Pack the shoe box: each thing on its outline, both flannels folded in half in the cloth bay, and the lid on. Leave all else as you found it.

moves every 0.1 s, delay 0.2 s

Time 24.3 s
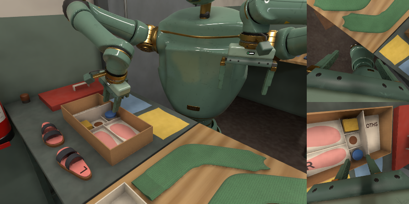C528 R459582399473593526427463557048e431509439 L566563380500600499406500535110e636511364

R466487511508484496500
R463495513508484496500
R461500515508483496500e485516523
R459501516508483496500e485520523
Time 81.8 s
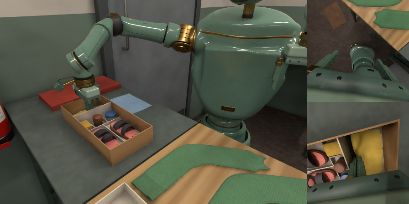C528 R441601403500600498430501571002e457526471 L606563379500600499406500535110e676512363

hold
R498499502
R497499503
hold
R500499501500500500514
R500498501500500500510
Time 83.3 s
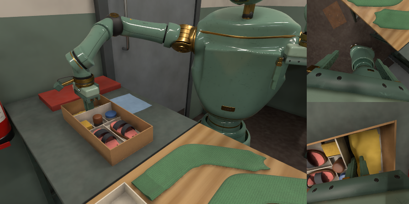C528 R440600404500600498430501571012e457526472 L606563379500600499406500535110e676512363

R500469501
R502463502
R506461505
R515470514
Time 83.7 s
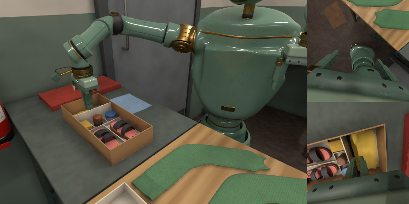C528 R440589404500600498430501571012e457524474 L606563379500600499406500535110e676512363

R523482524501499500524
R528492530
R531497531501499499500
R532500532501499499500
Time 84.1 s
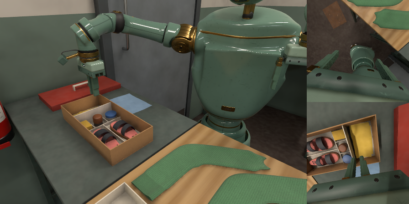C528 R450580414499600498429501571036e458527485 L606563379500600499406500535110e676512363

R533500533501498499500
R532500532e505545519
R530503530501499500500
R526514528501499500500
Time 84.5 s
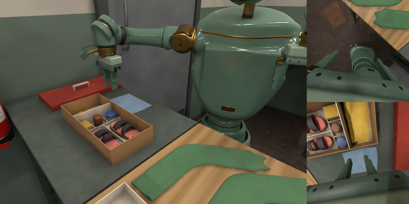C528 R463579427500600498428501569036e459546495 L606563379500600499406500535110e676512363

R522524524e513527520
R515534516e512519519
R508537509e510514514
R502535504
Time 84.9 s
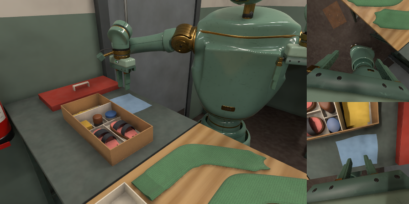C528 R470588435499600498427501568036e464558503 L606563379500600499406500535110e677512363

R500528501
R500522501
R500517500
R500512500
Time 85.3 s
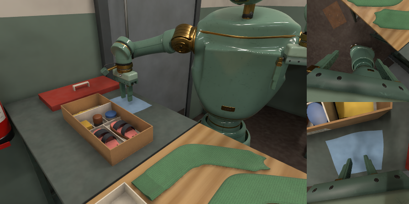C528 R471602436500600498427501568036e467564506 L606563379500600499406500535110e676512363

R500507500
hold
hold
hold
